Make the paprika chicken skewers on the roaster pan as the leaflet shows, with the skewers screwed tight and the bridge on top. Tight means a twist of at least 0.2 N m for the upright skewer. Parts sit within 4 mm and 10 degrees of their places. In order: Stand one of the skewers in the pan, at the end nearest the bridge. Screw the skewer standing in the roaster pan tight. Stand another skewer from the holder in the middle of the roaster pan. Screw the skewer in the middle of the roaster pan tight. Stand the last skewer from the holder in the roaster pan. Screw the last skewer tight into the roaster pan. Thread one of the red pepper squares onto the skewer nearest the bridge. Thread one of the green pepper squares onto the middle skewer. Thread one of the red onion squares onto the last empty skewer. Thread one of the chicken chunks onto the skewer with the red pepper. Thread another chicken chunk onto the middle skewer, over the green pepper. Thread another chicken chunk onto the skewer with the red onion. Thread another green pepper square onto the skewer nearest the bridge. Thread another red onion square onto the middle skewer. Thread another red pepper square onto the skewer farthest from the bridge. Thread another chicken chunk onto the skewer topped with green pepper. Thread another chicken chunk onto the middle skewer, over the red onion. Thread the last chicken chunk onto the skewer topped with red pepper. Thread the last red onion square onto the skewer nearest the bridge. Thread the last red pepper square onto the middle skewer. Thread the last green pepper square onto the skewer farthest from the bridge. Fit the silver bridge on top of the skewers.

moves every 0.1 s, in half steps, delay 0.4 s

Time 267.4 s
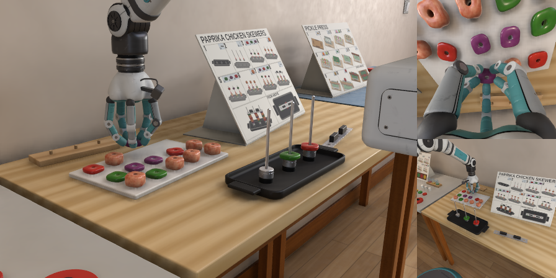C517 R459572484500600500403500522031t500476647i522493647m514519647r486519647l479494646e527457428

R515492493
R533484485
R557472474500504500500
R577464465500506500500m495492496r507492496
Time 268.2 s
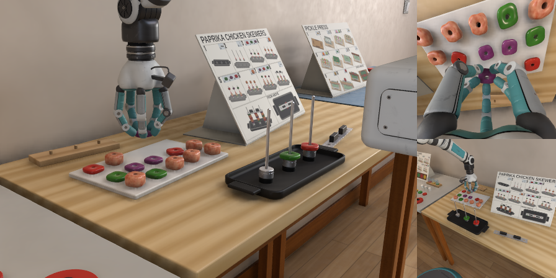C517 R468566480500600500403500524031t500476647i522493647m514519647r486519647l479494646e531447426

R591458457499506497500
R593458458499506497500
R593458456498506499500
R593456458498508499500
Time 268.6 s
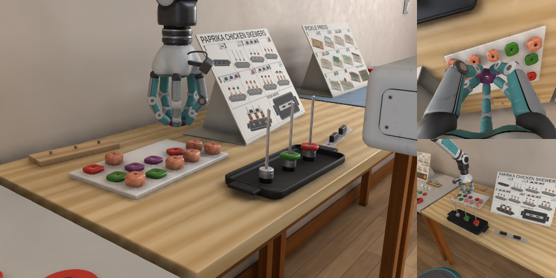C517 R487557470499600501404499529031t500476647i522493647m514519647r486519648l479494646e543429419

R591456457499508497500
R588460458501506498500
R580464462500506500500
R567468469498504499500
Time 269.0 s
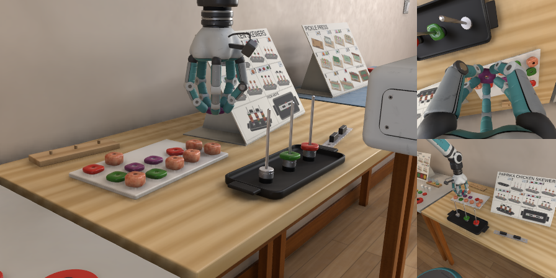C517 R506548461499600500406499533031t500477647i522493647m514519647r486519648l479494646e557416410

R548478480499502497500
R530488488499502497500
R513494494i493504496r507491495l506503497
hold
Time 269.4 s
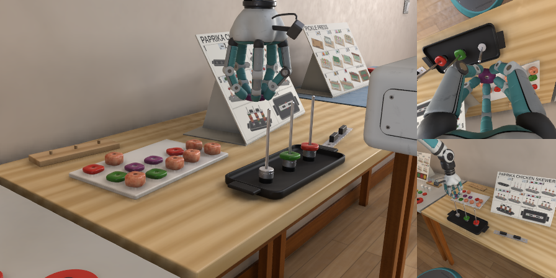C517 R524540452499600501408499538031t500477647i522493647m514519647r486519648l479494646e571406399

R502498501
hold
hold
hold
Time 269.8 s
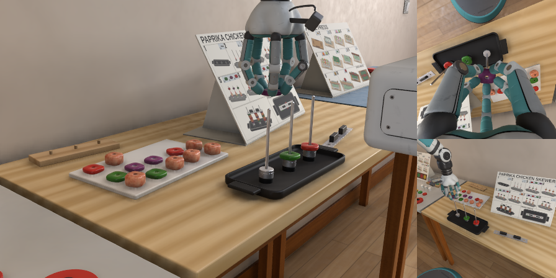C517 R529538450500600500408500539031t500477647i522493646m514519647r486519648l479494646e576404394

hold
R500512500
R500526500
R503530499
R503526499t500505498i494505497m494492495
R503526499
